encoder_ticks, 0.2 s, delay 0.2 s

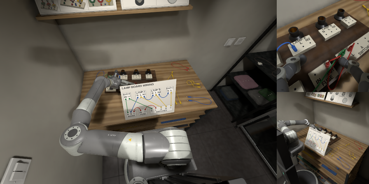R joints -82 91 -76 96 43 44 131, 678 180 107, 54 -52 -66, -69 -72 0, 78, tips 0 -52 177, 30 124 157, 0 49 178, -30 123 158. Torso joints 838. Base. Head -9 55. Camera 10 147 876, 57 -9 -82, -16 -99 0
1113,3080,1188,3140,2538,2544,3537,78,0,-52,177,30,124,157,0,49,178,-30,123,158,838,0,0,2048,1942,2675

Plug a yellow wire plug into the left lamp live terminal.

1214,2903,1153,3097,2557,2710,3217,82,0,-54,176,30,124,157,0,52,178,-30,124,157,837,0,0,2048,1942,2675
